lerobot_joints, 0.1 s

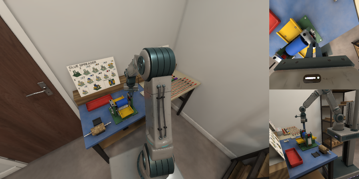R joints 11 21 9 109 -5 49 20, 526 -34 994, 1 -1 -100, -33 -94 0, 8. Torso joints 525. Base. Camera 3 122 1544, 71 -25 -66, -33 -94 0
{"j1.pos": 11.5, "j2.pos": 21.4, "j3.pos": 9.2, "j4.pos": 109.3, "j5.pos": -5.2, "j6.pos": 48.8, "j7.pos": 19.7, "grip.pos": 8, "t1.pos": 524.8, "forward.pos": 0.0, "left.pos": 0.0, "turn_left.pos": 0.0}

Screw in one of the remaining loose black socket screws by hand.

{"j1.pos": 8.1, "j2.pos": 21.4, "j3.pos": 4.9, "j4.pos": 109.3, "j5.pos": -2.6, "j6.pos": 49.1, "j7.pos": 47.5, "grip.pos": 0, "t1.pos": 523.6, "forward.pos": 0.0, "left.pos": 0.0, "turn_left.pos": 0.0}
